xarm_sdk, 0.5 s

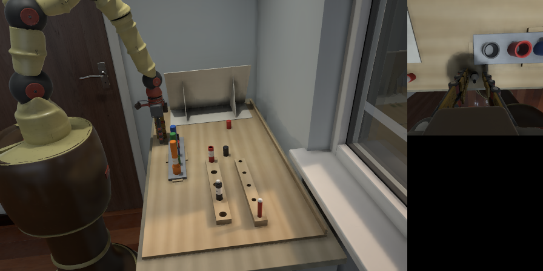R 413 225 35, 0 0 -100, 0 -100 0, 36. Base. Camera 526 -1025 732, 6 87 -49, 99 -10 -7
arm.set_servo_cartesian([413.0, 224.8, 35.3, -179.9, -0.1, 0.1])
arm.set_gripper_position(234)
base.move(0.0, 0.0, 0.0)

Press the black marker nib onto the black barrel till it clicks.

arm.set_servo_cartesian([412.9, 225.7, 35.4, -179.9, -0.2, 0.1])
arm.set_gripper_position(85)
base.move(0.2, -0.1, 0.0)
